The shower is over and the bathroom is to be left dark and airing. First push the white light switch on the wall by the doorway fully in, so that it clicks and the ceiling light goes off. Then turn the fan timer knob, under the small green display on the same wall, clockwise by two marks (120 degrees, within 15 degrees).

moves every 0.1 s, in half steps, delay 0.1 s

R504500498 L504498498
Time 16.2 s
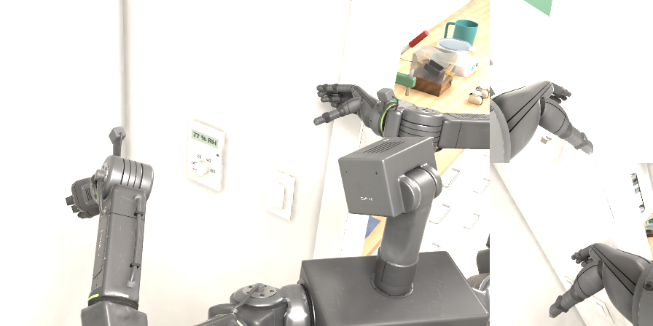C531 R544647545407532519513482597081t513490603i518589604m503589605r489590602l476588586e651657535 L449675509519550585593462501081t513510603i518411604m503411605r489410602l476412586e472684408

L503500500
L502508513499504502500
L505522534499512502500e469512523
R501498498 L511538560496522502500e446520543
L518556588495534503500e426530563
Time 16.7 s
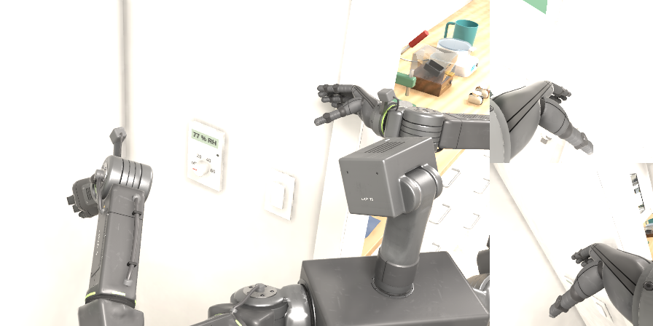C531 R545647545407532519513482597081t513490603i518589604m503589605r489590602l476588586e651658535 L449678513523551583593463497081t513510603i518411604m503411605r489410602l476412586e468685411

L534574615495544506500e413538586
L557588635495552506500e405548611
L587598649495560509500e404558637
L620602654498568511500e412564654
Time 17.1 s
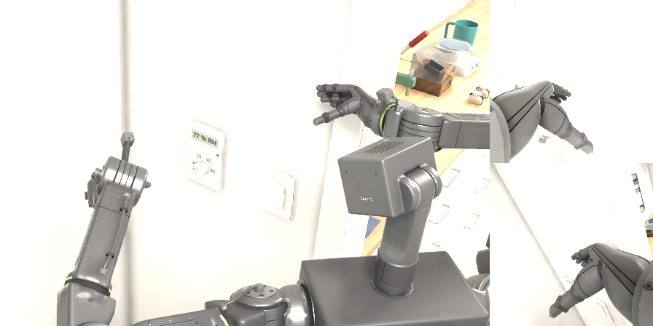C531 R544646545407532519513482597081t513490603i518589604m503589605r489590602l476588586e651657535 L457692534543555572590465472081t513510603i518411604m503411605r489410602l476412586e453692428

L654604652501574514500e426568672
L685598638505578515500e446570682
L704590616509578514500e467570686
Re499500502 L716580591511576512500e489564676
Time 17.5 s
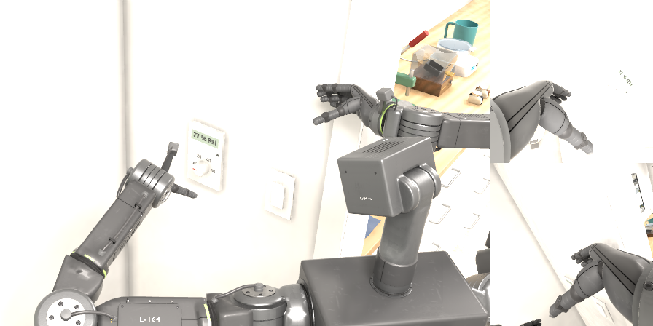C531 R544647545407532519513482597081t513490603i518589604m503589605r489590602l476588586e651657535 L485709557565559548572473437081t513510603i518411604m503410605r489410602l476412586e442704457

L714568563515572510500
L702552537516566509500
L678540516515558508500
L643528504512546505500
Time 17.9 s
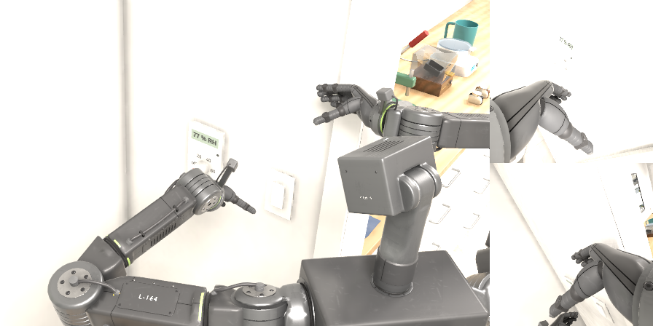C531 R544646545407532519513482597081t513490603i518589604m503589605r489590602l476588586e651657535 L518719565576560525544482412081t513510603i518411604m503410605r489410602l476412586e444713482

L602518496509532502500e523520568
L561508495507518501500
hold
L511500496
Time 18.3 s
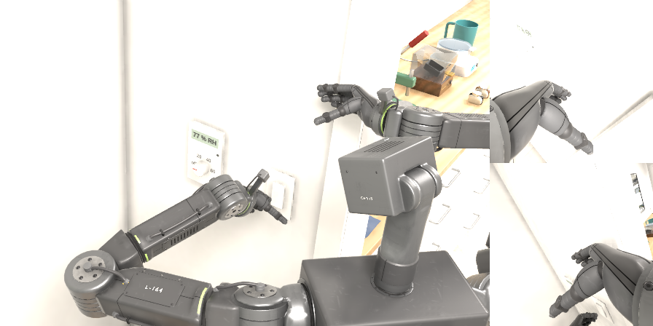C531 R544647545407532519513482597081t513490603i518589604m503589605r489590602l476588586e651657535 L531721565578560517531486406081t513510603i518411604m503410605r489410602l476412586e447715491

hold
hold
hold
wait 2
L502498494
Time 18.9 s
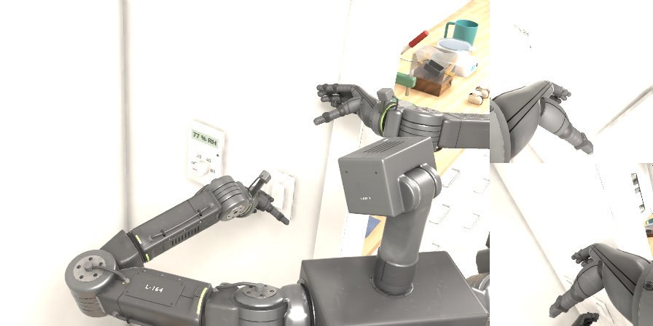C531 R544646545407532519513482597081t513490603i518589604m503589605r489590602l476588586e651657535 L532722565578560517531486406081t513510603i518411604m503410605r489410602l476412586e447716491

hold
hold
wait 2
L504498501
L507498504
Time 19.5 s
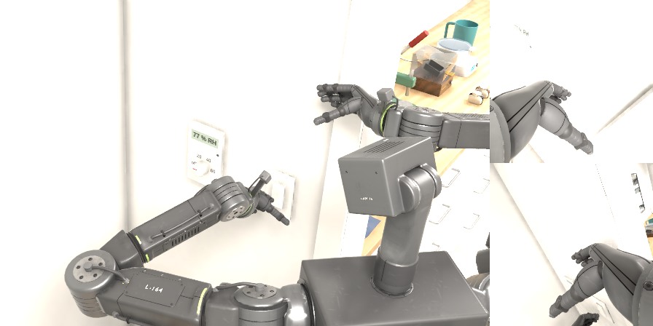C531 R544646545407532519513482597081t513490603i518589604m503589605r489590602l476588586e651657535 L532722564578560517531486406081t513510603i518411604m503410605r489410602l476412586e447716491

L510498506
L511498509
L511498509
L511498509
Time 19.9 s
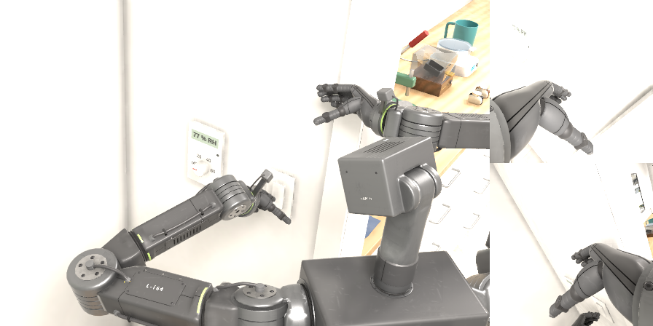C531 R544646545407532519513482597081t513490603i518589604m503589605r489590602l476588586e651657535 L533721566578560517531486406081t513510603i518411604m503410605r489410602l476412586e448716493

L511498509
L511498509
L509498511
L511498509
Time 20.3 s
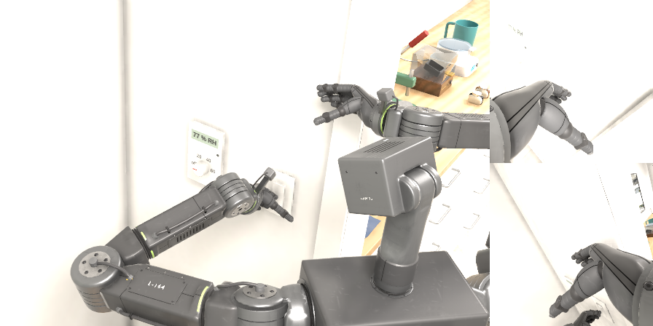C531 R544646545407532519513482597081t513490603i518589604m503589605r489590602l476588586e651657535 L534721568578560517531486406081t513510603i518411604m503410605r489410602l476412586e449716496

L512500511
L512500511
L515502513
L504500498i503497499
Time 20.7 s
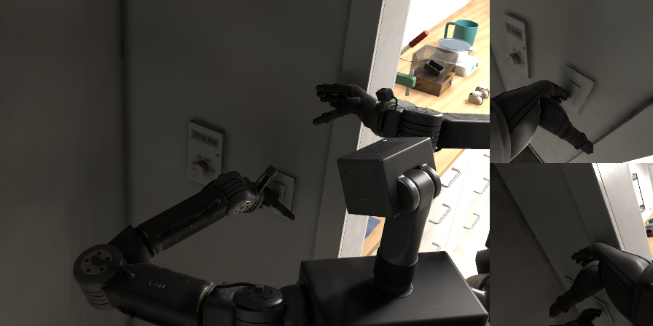C531 R544646544407532519513482597081t513490603i518589604m503589605r489590602l476588586e651658535 L535721569578560518532487406081t513510603i515414605m503410605r489410602l476412586e450717498

Li503495499
Li504495498
Li504495498
Li504494498
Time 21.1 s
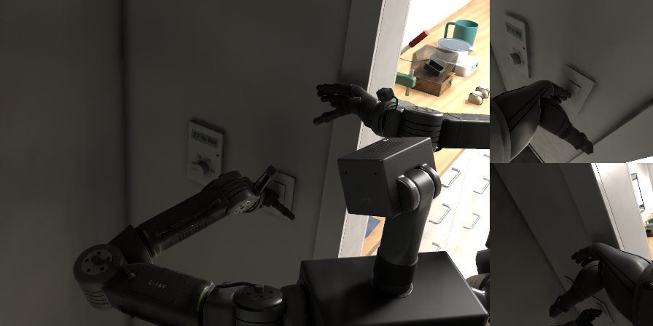C531 R544647545407532519513482597081t513490603i518589604m503589605r489590602l476588586e651658535 L535721569578560518532486406081t513510603i516414605m503410605r489410602l476412586e450717497

Li505494498
L497500492500500497500t500495501i502504500m500506500r500506500l500504502
L479500479501494493500t500489501i501511500m500511500r500511500l500508504
L457502470502486486500t500489501i500514501m500512500r500512500l500508504
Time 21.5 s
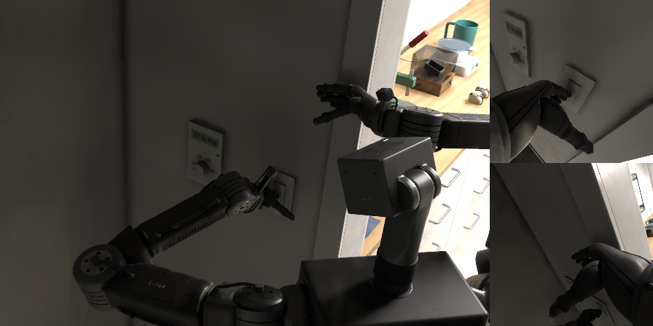C531 R544646545407532519513482597081t513490603i518589604m503589605r489590602l476588586e651658535 L534721568578559518532486406081t513508604i518415605m503414605r490413602l476415587e449717495

L433504467502478480500t500488500i500506500m500512500r500512500l500506503
L414506477503472476500t500496500i500505500m500505500r500505500l501507502
L402506491504468471500t500495500m500504500r500504500l501503501
L398508507504466469500t500492500i500505500m500502500l500503501
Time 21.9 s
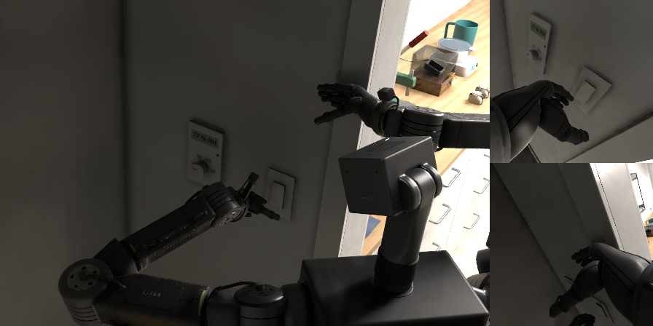C531 R544646545407532518513482597081t513490603i518589604m503589605r489590602l476588586e651657535 L523722565582550529542483411057t513496605i518426605m503426605r490426602l477424591e444715478

L399508521502466467500t500498500i500501500
L403508532502464467500t500495500i500504500m500502500
L405508539504464469500t500502500i500499500m500501500
L409508545504464469500
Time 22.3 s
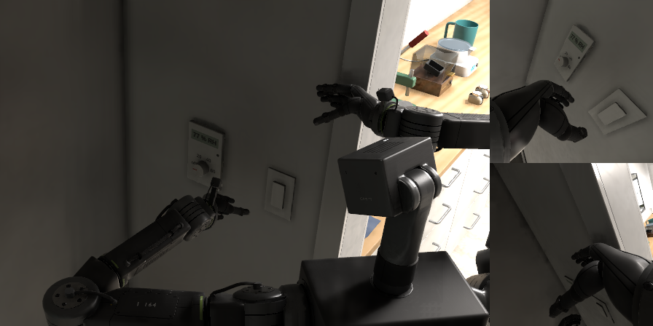C531 R544646545407532519513482597081t513490603i518589604m503589605r489590602l476588586e651658535 L506723569582533546555475420049t513491605i518430605m503428605r490427602l477425592e442712467

L414508552502464467500m500499500
L422508559502464467500
L428508567502462467500t500501500
L438508576502462470500e507536549
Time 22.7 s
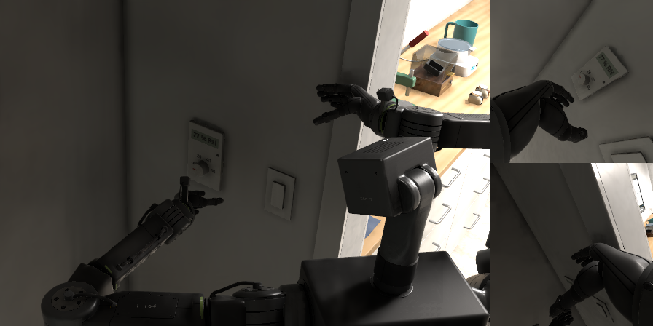C531 R544646545407532519513482597081t513490603i518589604m503589605r489590602l476588586e651658535 L491724579576518562564464432052t513493605i518428605m503428605r490427602l477426592e442715468

L452508585504462469500e513546564
L472506590502464470500
L494502591503470473500
L513502586502476480500e537564594
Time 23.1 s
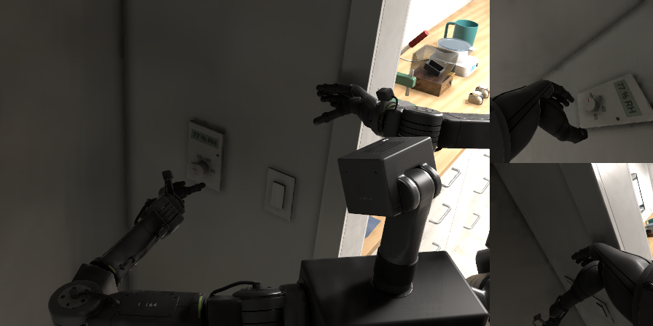C531 R544646545407532519513482597081t513490603i518589604m503589605r489590602l476588586e651657535 L483725593564504576569453445053t513493605i518428605m503428605r490427602l477426592e445722479

L526500573e539558585
L531498556
L528498541
L521498524
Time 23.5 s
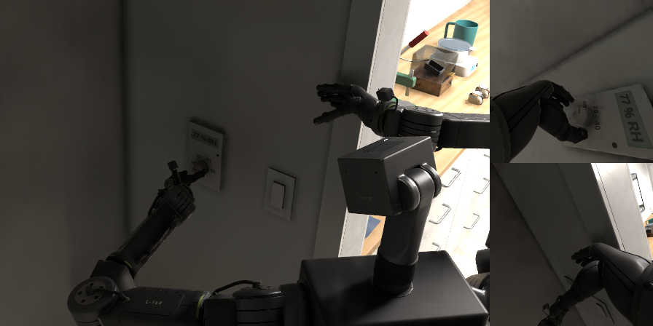C531 R544647545407532519513482597081t513490603i518589604m503589605r489590602l476588586e651657535 L486725606558500581570449450053t513493605i518428605m503428605r490427602l477426592e450730491

hold
L507496504
hold
hold
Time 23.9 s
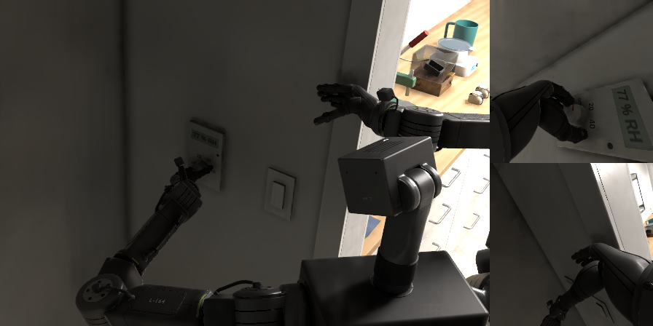C531 R544646545407532519513482597081t513490603i518589604m503589605r489590602l476588586e651657535 L487725608558500581570449450053t513493605i518428605m503428605r490427602l477426592e452731493

hold
Lt500498500i500503500m500503500r500503500l500502500
Lt500496500i500505500m500505500r500505500l500505500
Lt500496500i500505500m500505500r500505500
Lt500496500i500505500m500505500r500505500l500504500
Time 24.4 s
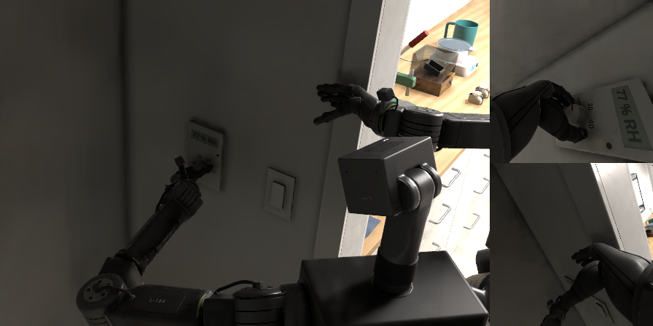C531 R544646545407532519513482597081t513490603i518589604m503589605r489590602l476588586e651657535 L487725608558500581570449450047t513491605i518431605m503431605r490431602l477429592e452731493

Lt500496500i500505500m500505500r500505500l500504500
Lt500496500i500505500m500505500r500505500l500504500
Lt500496500i500505500m500505500r500505500l500504500
Lt500496500i500505500m500505500r500505500l500504500
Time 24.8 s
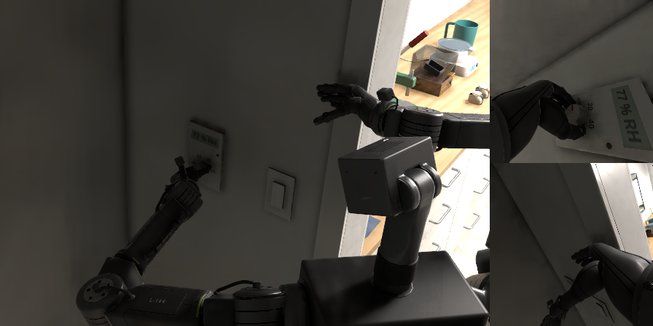C531 R544646545407532519513482597081t513490603i518589604m503589605r489590602l476588586e651657535 L487725608558500581570449450037t513486605i518437605m503437605r490437602l477434592e452731493

Lt500496500i500505500m500505500r500505500l500504500
Lt500495500i500499500m500505500r500505500l500504500
L503498497t500495500i500499500m500500499r500505500l500505500
Lt501486497i500509498m500504498r500504500l500506500
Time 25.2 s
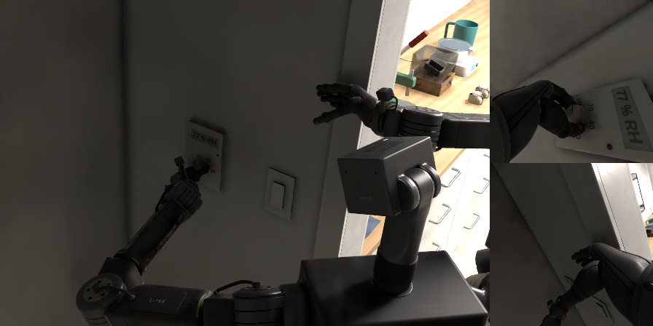C531 R544647545407532519513482597081t513490603i518589604m503589605r489590602l476588586e651657535 L487725608558500581570449450031t513483605i518439606m503441606r490443602l477439592e452731493

Lt502475492i499516496m500508497r500503500
Lt502477492
Lt502475491i499516495m500509497
Lt503474491i499517495m501509497
Lt503474490
Lt503473490i499517495m501509497
Lt503472489
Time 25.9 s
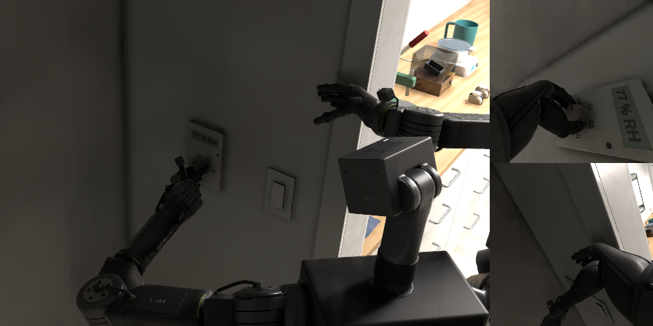C531 R544646545407532519513482597081t513490603i518589604m503589605r489590602l476588586e651657535 L487725608558500582570449450027t513480604i518440605m503441605r490447602l476444592e452731493

Li499518495m500510497
Lt503471489
L501500498503500503500t503470488i499519494
L501500498508500509500t504467485i499521493m501511496e507518501
L501500498514500520500t504465484i499522493m501512496e514536499
L501500498520500531500e520548499
L500500497528500541500
